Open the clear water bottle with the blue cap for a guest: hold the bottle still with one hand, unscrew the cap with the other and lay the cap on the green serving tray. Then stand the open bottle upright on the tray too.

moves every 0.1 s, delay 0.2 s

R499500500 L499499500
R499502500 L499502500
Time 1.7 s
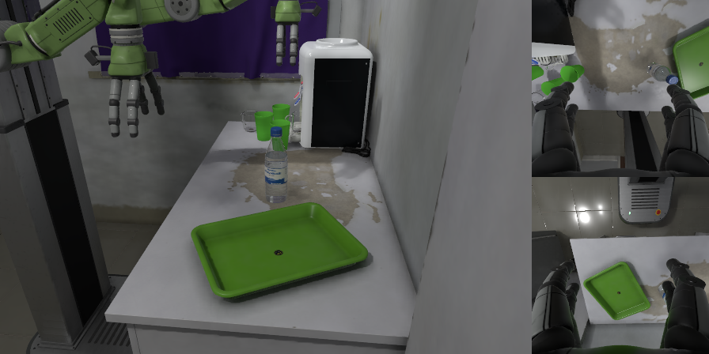C526 R433560447499600502512498599126t518426647i518574647m482574647r482426647e361524461 L515543540501600499489499401126t518574647i518426647m482426647r482574647e442507549

R499509500e501509500 L499509500e501509500
R499517500e501518500 L498517500e500518500
R499524500e500524500 L498523500e500524500
R499525501e500525500 L499525500e501525500
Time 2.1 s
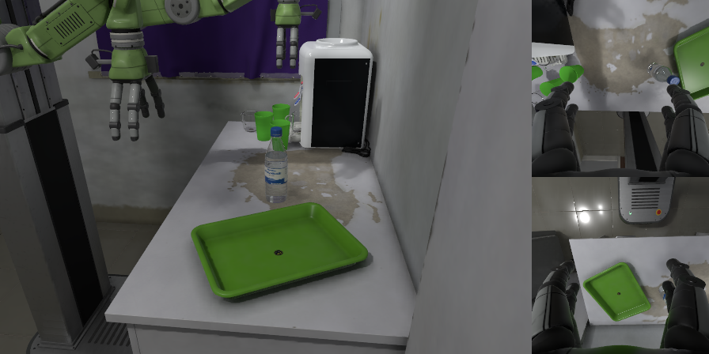C526 R433564447499600502512498599126t518426647i518574647m482574647r482426647e361528461 L515547540501600499489499401126t518574647i518426647m482426647r482574647e442511549

R499524501e500524500 L499523501e501524500
R499522500e501523500 L499521501e501523500
R498519500e501521500 L499519500e501521500
R498514500e501516499 L499514500e502516499
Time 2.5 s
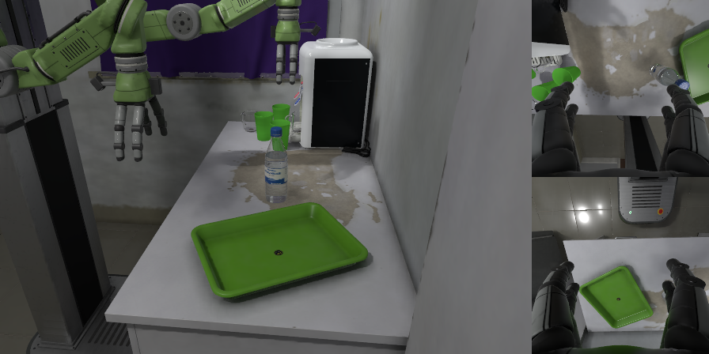C526 R433575447499600502512498599126t518426647i518574647m482574647r482426647e361539461 L515558540501600499489499401126t518574647i518426647m482426647r482574647e442522549

R499507500e501508499 L499506500e501508499
Le500501500
Re501500499 Le501500500
hold
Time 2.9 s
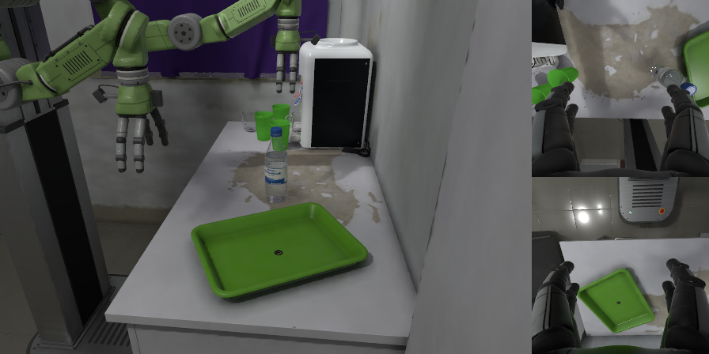C526 R433578447499600502512498599126t518426647i518574647m482574647r482426647e361543461 L515561540501600499489499401126t518574647i518426647m482426647r482574647e442526549

hold
R500499501t500503500i500498500m500498500r500502500 L498500501500500499500t500497500i500503500m500503500r500497500
R501499502500502500500t500508500i500492500m500492500r500508500 L497502501500500498500t500492500i500509500m500509500r500491500
R504499503500503500500t500512500i500488500m500488500r500512500 L496503501500501497500t500492501i500504501m500504501r500496501
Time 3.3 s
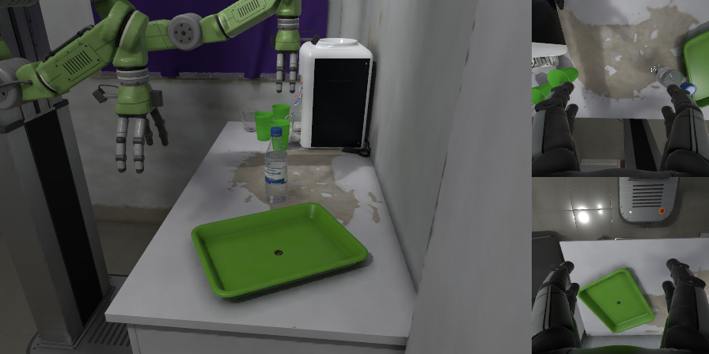C526 R433578447499600502512498599126t518427647i518573647m482573647r482427647e361543461 L515561540502600499489499401126t518573647i518427647m482427647r482573647e442526549

R508499503500504499500t500511500i500489500m500489500r500511500 L494505501500501497500t500490503i500515504m500515504r500485504
R511499505500506499500t500508500i500489500m500489500r500511500 L493506500500501495500t500499500i500502500m500502500r500498500
R513499506500507500500t500506500i500489500m500489500r500511500 L492507500500501494500t500500499
R515499507500508500500t500504500i500489500m500489500r500511500 L490509500500502493500i500497497m500497497r500503497
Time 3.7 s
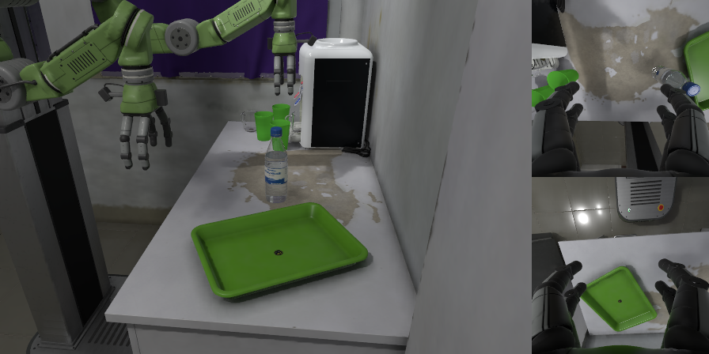C526 R437578448499600502519498598103t518440647i518560647m482560647r482440647e364543460 L513564540507600499488500401109t518563649i518438649m482438649r482562649e438532550

R517499508500510499500t500505500i500489500m500489500r500511500 L488510501500502493500t500499499i500498499m500498499r500502499
R518499509500511499500t500507500i500489500m500489500r500511500 L486511501500502492500t500490502i500514502m500514502r500486502
R519499510500511499500t500508500i500489500m500489500r500511500 L486511501500502491500t500498500i500501500m500501500r500499500
R520498510500511499500t500509500i500489500m500489500r500511500 L486512501500503491500t500495500i500508501m500508501r500492501
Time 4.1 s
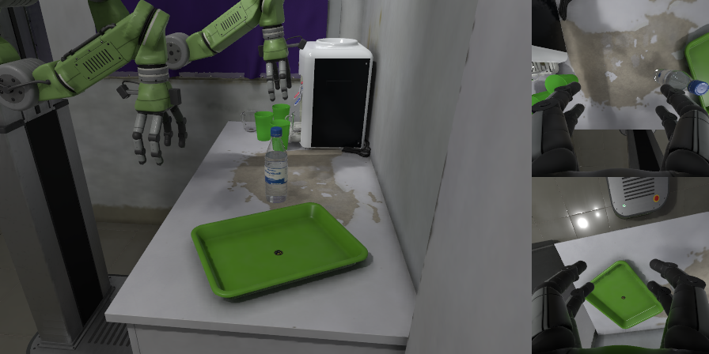C526 R444578451499600502532499595084t518447647i518546647m482546647r482454647e371543459 L509568540519598498485501401109t518562647i518437647m482437647r482563647e430542550

R520498509501512499500t500509500i500490500m500490500r500510500 L486513501500503490500t500504498i500494498m500494498r500506498
R521497510501512499500t500509500i500495500m500495500r500505500 L485514501500502490500t500503499
R521496511500512500500t500508500i500496500m500496500r500504500 L484514500500502490500
R519496511500512500500t500502499i500498499m500498499r500502499 L484514500500503489500
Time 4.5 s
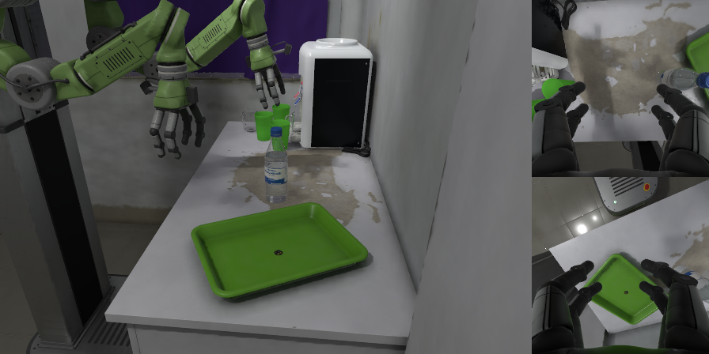C526 R454577455500600502548498587061t518458647i518535647m482535647r482465647e380543458 L503573541533594497482503402106t518562647i518439647m482439647r482561647e417554552

R518497512500512499500t500505499i500488498m500488498r500512498 L484515499500503489500
R518497512500513499500t500502500i500499500m500499500r500501500 L484514498500502489500
R518497512500513499500t500505500 L484513496501502489500
R518497513501512499500 L484512495501503490500
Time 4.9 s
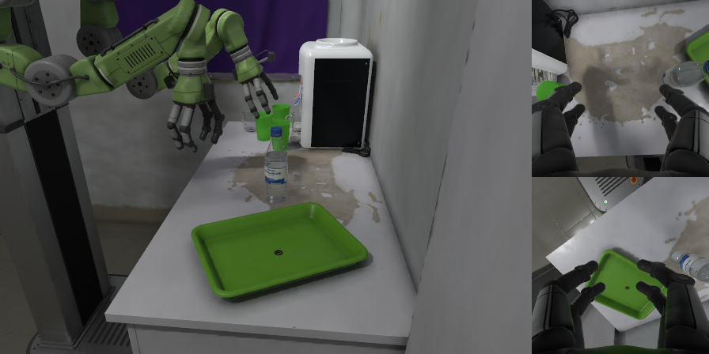C526 R462576460499600502564499577048t518464646i518528646m482528646r482472646e389541459 L497579540548588495479506403110t518563647i518437646m482437646r482563646e402564554

R518497513501512499500 L484512493500503490500
R518497512500512499500 L485512493499502489500
R517497512500512499500 L486512492499503489500
R517498512500512499500 L487512491499503489500
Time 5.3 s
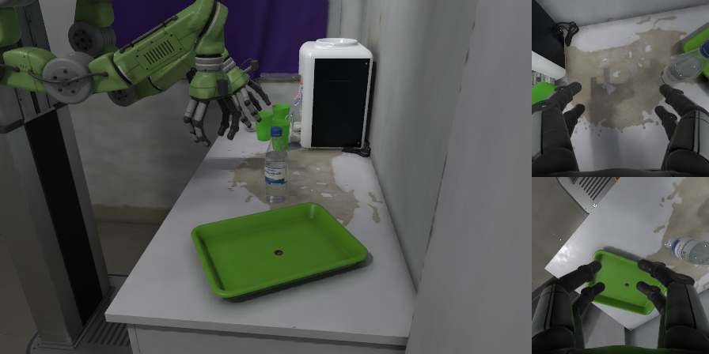C526 R471575465500600502577499564050t518466646i518533647m482533647r482467647e398540460 L491584538561579493476510403110t518563647i518437646m482437646r482563646e386569556

R517498512500512499500 L488513490499503489500
R516498513500512499500e516496505 L490513489499503488500
R515498512501512499500 L491512488498502488500
R515497512501512499500 L492512488497502489500
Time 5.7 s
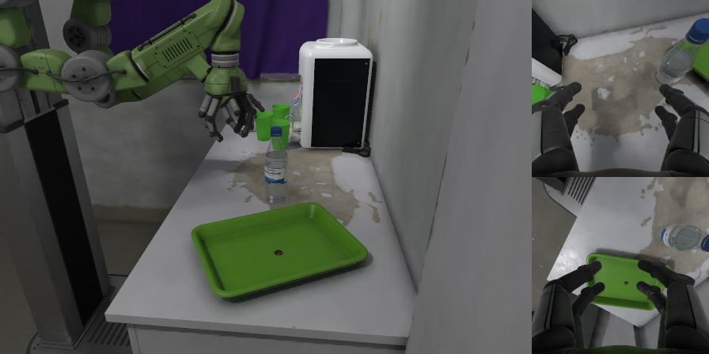C526 R478575470500600501587499548050t518467646i518533647m482533647r482467647e406539463 L486590533572568490474513404110t518563647i518437646m482437646r482563646e371571560

R515497512500512499500e515494506 L494512488497503489500
R515498513500512499500 L495513488497503488500
R514498513500513499500 L496513488496503488500
R514497513500513499500e514493506 L498512488495504488500
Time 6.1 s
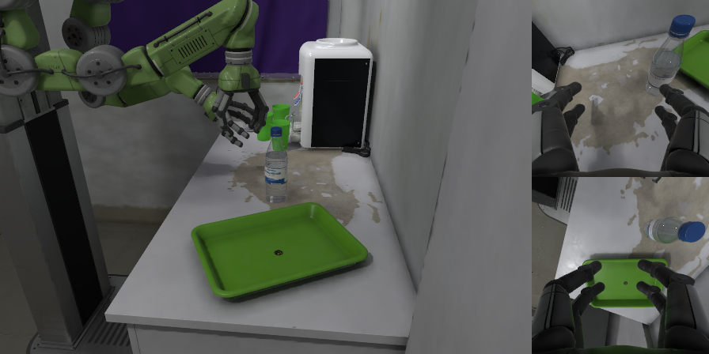C526 R485574475501600502595499532050t518467646i518533647m482533647r482467647e413537465 L484595528582555485473513405110t518563647i518437646m482437646r482563646e362571565

R513498513500512499500 L500512488495505488500
R513498513501512499500 L500511487495505489500
R513497513501512499500e512491506 L501510487494505489500
R512497514500512500500 L502511486493506490500
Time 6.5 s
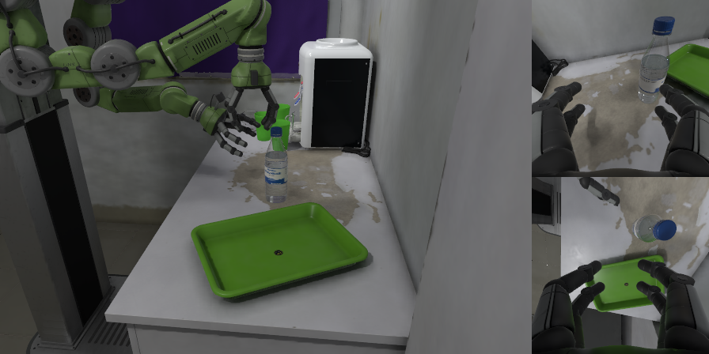C526 R492574480501600501599498513050t518467646i518533647m482533647r482467647e419535468 L484600523589540476469510405110t518563647i518437646m482437646r482563646e358572568

R511498513500512499500 L503510487494507490500
R508499510500509499500 L503509492496505493500
R504498506501505499500 L502507495497504496500
R503498504501504499500 L501501495497504497500
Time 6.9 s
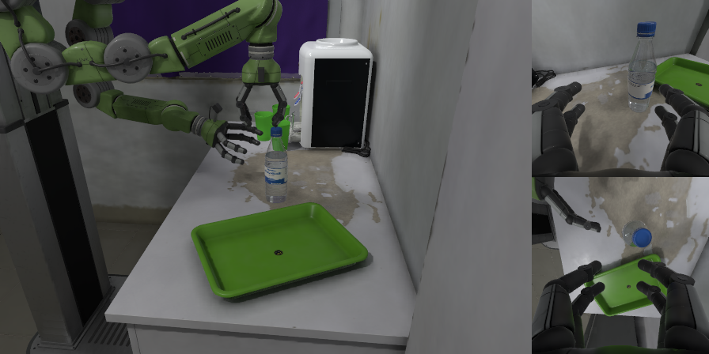C526 R497573486501600501600499496050t518467646i518533647m482533647r482467647e424532471 L486604518591526466463507407110t518563647i518437646m482437646r482563646e359572567

R503499504500504499500 L500500495498504497500
R502500504500504500500 L500502496498505498500
R503499505500505500500 L502503496497506498500
R506499509500508499500e510509505 L503506494496508497500
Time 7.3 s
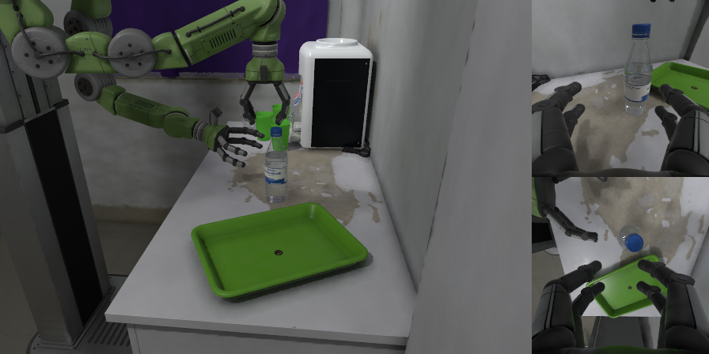C526 R498572488501600501600499490050t518467646i518533647m482533647r482467647e425528472 L486604516590520462461506408110t518563647i518437646m482437646r482563646e363564565

R508498512500510499500 L503509491495509496500
R509496513501510500500 L504508492495509497500
R508496512501510500500 L505506494496509497500
R506499509500509499500 L505505494497509498500
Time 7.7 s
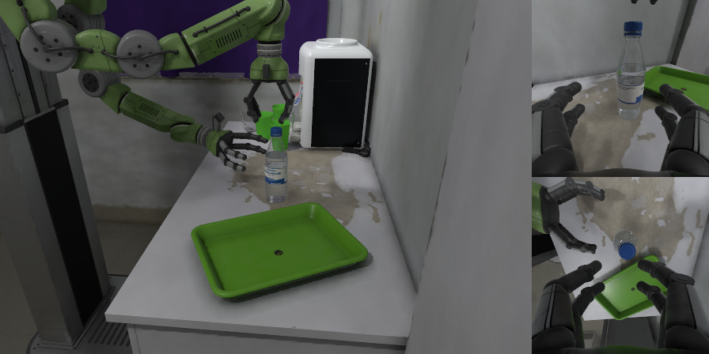C526 R502572492502600501597499477050t518467646i518533647m482533647r482467647e430530474 L488607513586513450449502414110t518563647i518437646m482437646r482563646e369562561

R504498508500508499500 L504504495497508499500
R502498507500506500500 L502502496497507499500
R502498505500504500500 L501502497498506499500
R501499503500503499500 L501501498499504499500
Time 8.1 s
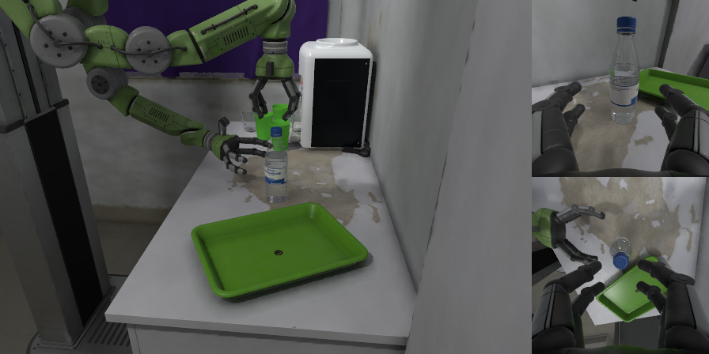C526 R504572496502600500594499466050t518467646i518533647m482533647r482467647e433529477 L490609510579508440440499420110t518563647i518437646m482437646r482563646e375563558

R501499502 L500500498
L500499499500501500500
hold
hold
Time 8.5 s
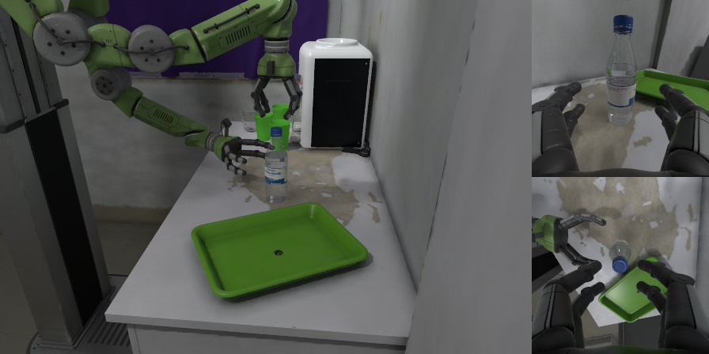C526 R505572497502600500593498463050t518467646i518533647m482533647r482467647e433528477 L490610510577507436436498423110t518563647i518437646m482437646r482563646e378563557

hold
hold
R498499499
R497498498 L498499499
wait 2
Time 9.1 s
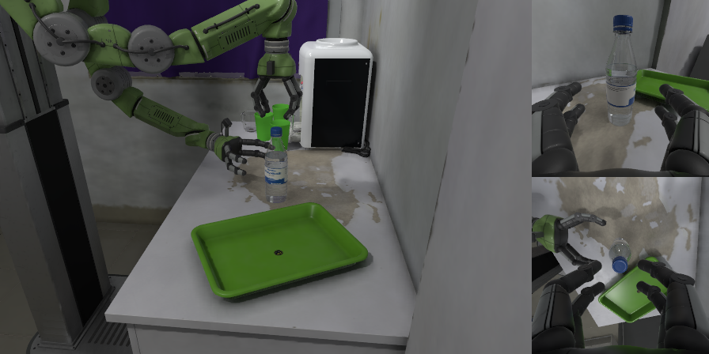C526 R505572497502600500593498463050t518467646i518533647m482533647r482467647e433529477 L490610510577507436436498423110t518563647i518437646m482437646r482563646e378563557

hold
L501499498t500497500i500502500m500502500r500498500
L504500496t500492500i500507500m500507500r500493500
L506501494t500493500i500511500m500511500r500489500
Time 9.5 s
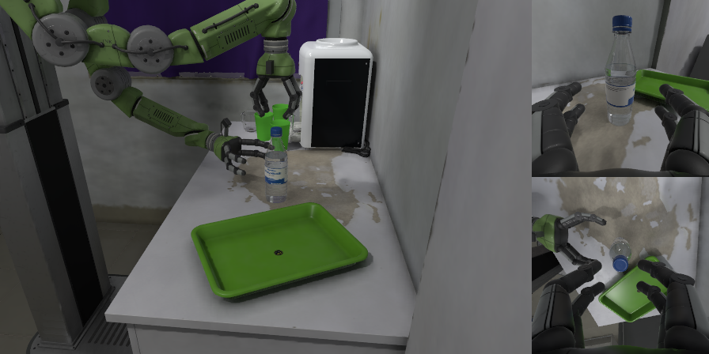C526 R505571497502600500593498463050t518467646i518533647m482533647r482467647e433529477 L490610509577507436436498423109t518562647i518437646m482437646r482563646e378563557

L508502492t500497500i500506500m500506500r500494500
L509501491i500505500m500505500r500495500
L510501491t500500501
L510502491t500498500
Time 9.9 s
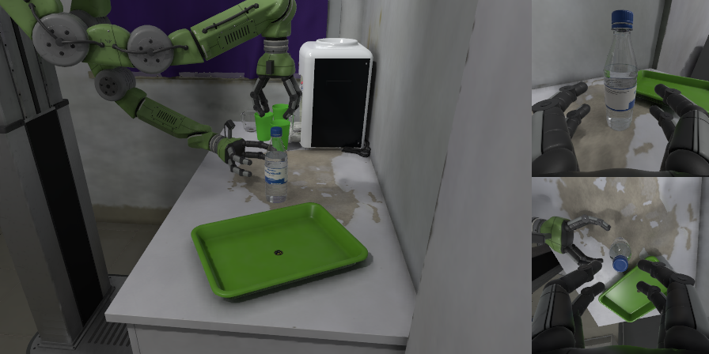C526 R505571497502600500593498463050t518467646i518533647m482533647r482467647e433529477 L494610506577507436436498423095t518557647i518446646m482446646r482554646e382564557

L510502491t500496500
L509503490t500498500i500504501m500504501r500496501
L509502490t500495500i500510500m500510500r500490500
L509501491t500499500i500502500m500502500r500498500
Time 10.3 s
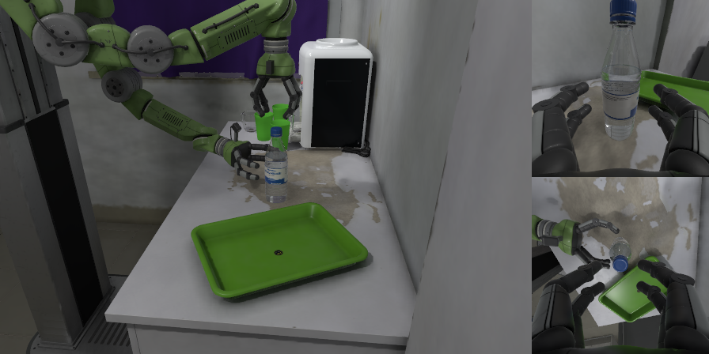C526 R505571497502600500593498463050t518467646i518533647m482533647r482467647e433529477 L499612502577507436436498423090t518554647i518448647m482448647r482552647e387565556

L508501492t500499500i500497500m500497500r500503500
L506501494
L503501496
L501500498
